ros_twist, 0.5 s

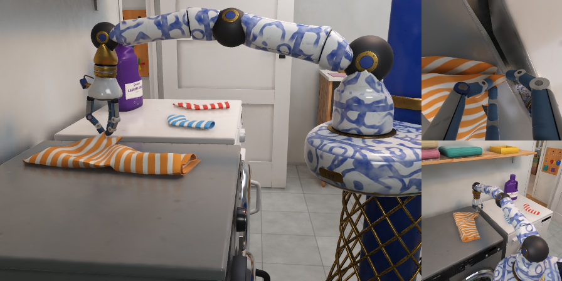R 495 -513 891, 6 -7 -100, -96 26 -8, 21, tips 0 -7 145, 32 19 147, -9 7 146. Camera 962 535 1181, -60 -75 -28, -78 63 -1

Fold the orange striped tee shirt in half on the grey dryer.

twist: {linear: {x: 0.056, y: -0.023, z: 0.026}, angular: {x: -0.16, y: -0.08, z: 0.26}}
gripper: {position: 0.006}
thumb: {thumb_x: 0.000, thumb_y: 0.000, thumb_z: 0.000}
index: {index_x: 0.000, index_y: 0.000, index_z: 0.000}
middle: {middle_x: 0.000, middle_y: 0.000, middle_z: 0.000}
